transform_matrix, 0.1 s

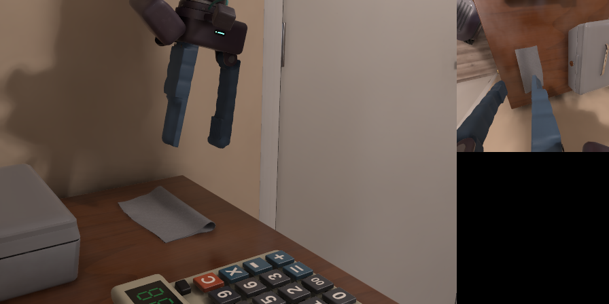R 722 -29 122, 18 16 -97, 69 69 24, 66. Camera 492 660 313, 20 -94 -28, -98 -21 0
matrix: -0.706 0.685 0.177 0.722 0.708 0.687 0.164 -0.029 -0.009 0.242 -0.970 0.122; gripper: 0.066

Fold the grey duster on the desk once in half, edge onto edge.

matrix: -0.709 0.686 0.163 0.713 0.705 0.691 0.162 -0.038 -0.002 0.230 -0.973 0.125
